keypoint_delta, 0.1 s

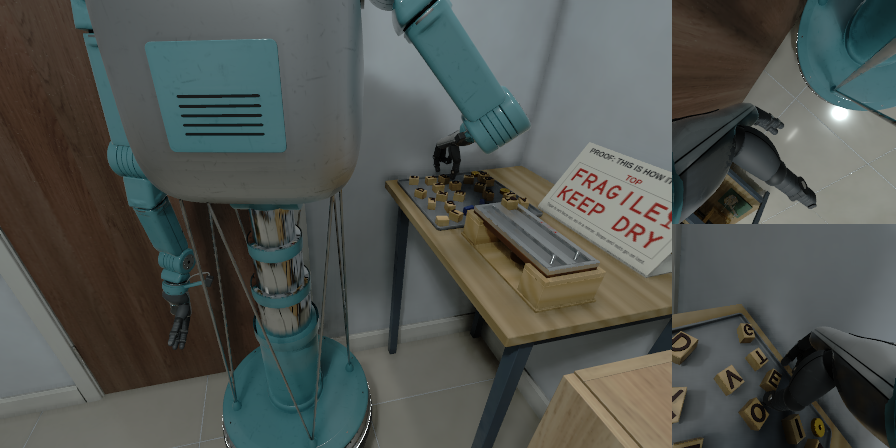R 318 425 981, 0 100 0, -44 0 90, 31, tips 15 15 125, 15 78 125, 6 43 74. L -435 726 611, -4 57 -82, 25 -79 -56, 96, tips 15 12 123, 21 -106 124, 4 -106 125. Base. Camera 1268, -1 52 85, 100 3 0

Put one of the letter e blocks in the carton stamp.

R500509500498500504502500496t500500500i500500500m500500500 Lt500500500
